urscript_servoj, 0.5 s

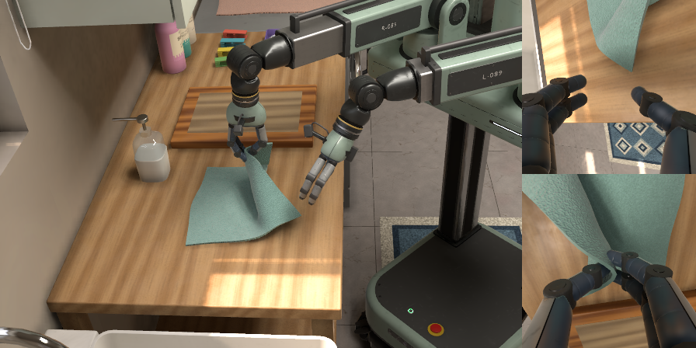R joints 7 94 115 -3 -90 42, 598 -255 104, 5 -6 -100, 66 -75 8, 0, tips 0 -5 146, 12 4 147, -12 4 147. L joints -26 88 9 -11 -54 56, 579 -47 97, 56 -9 -82, -75 -47 -46, 50, tips 0 34 145, 12 -33 147, -12 -33 147. Torso joints 682. Camera 1302 800 1051, -45 -64 -62, -77 63 -9
servoj([0.1212, 1.6392, 0.115, -0.0551, -1.5769, 0.7289]) # right
rq_move(255) # right
set_thumb([0.000, -0.005, 0.146]) # right
set_index([0.012, 0.004, 0.147]) # right
set_middle([-0.012, 0.004, 0.147]) # right
servoj([-0.4543, 1.5351, 0.009, -0.1998, -0.9493, 0.9847]) # left
rq_move(154) # left
set_thumb([0.000, 0.034, 0.145]) # left
set_index([0.012, -0.033, 0.147]) # left
set_middle([-0.012, -0.033, 0.147]) # left
set_torso([0.682])

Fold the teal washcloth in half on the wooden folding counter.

set_thumb([0.000, 0.024, 0.126]) # right
set_index([0.012, -0.019, 0.133]) # right
set_middle([-0.012, -0.019, 0.134]) # right
servoj([-0.5268, 1.4298, 0.036, -0.2015, -0.7845, 0.8282]) # left
rq_move(153) # left
set_thumb([0.000, 0.034, 0.146]) # left
